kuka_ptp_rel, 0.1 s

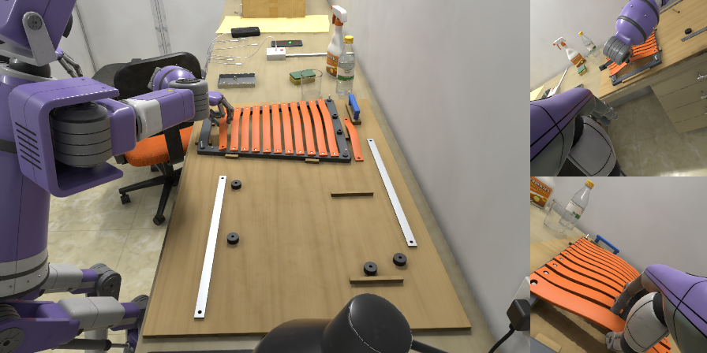R joints 109 -5 -98 63 32 -110 118, 612 -3 828, 21 -29 -93, 58 -73 36, 19, tips 15 30 124, 23 64 125, 6 64 125, -10 37 62. L joints 100 125 -62 135 122 -54 -28, 303 357 986, 0 0 -100, -82 57 0, 96, tips 15 12 123, 21 -106 124, 4 -106 125, -13 -107 122. Torso joints 349. Base. Camera -205 -832 1479, 62 50 -61, 61 -79 -3

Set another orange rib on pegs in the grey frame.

R: PTP_REL {A1 0.00, A2 -0.02, A3 -0.05, A4 -0.03, A5 0.04, A6 0.03, A7 0.02}
R: GRIP(5.2)
R: SET_thumb({thumb_x -0.7, thumb_y -9.0, thumb_z 2.7})
R: SET_index({index_x 0.8, index_y 4.2, index_z 1.1})
R: SET_middle({middle_x 0.3, middle_y 4.4, middle_z 1.7})
